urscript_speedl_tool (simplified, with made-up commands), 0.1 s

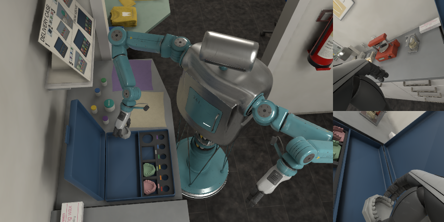R -167 1355 741, -1 100 1, -56 0 -83, 51, tips 15 10 124, 21 74 125, 4 78 125. L 364 1035 339, 0 100 0, 71 0 71, 96, tips 15 12 123, 21 -106 124, 4 -106 125. Base. Camera 1454, 3 84 54, 100 -4 0

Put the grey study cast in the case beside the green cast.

right: speedl(in_tool([0.159, 0.043, 0.003, -0.05, 0.09, -0.66]), a=5)
right: rq_move(158)
right: set_thumb([0.000, 0.000, 0.000])
right: set_index([0.000, 0.000, 0.000])
right: set_middle([0.000, 0.000, 0.000])
left: speedl(in_tool([0.000, 0.000, 0.000, 0.00, 0.00, 0.00]), a=5)
left: rq_move(0)
left: set_thumb([0.000, 0.000, 0.000])
left: set_index([0.000, 0.000, 0.000])
left: set_middle([0.000, 0.000, 0.000])
set_base([0.000, 0.000, 0.00])
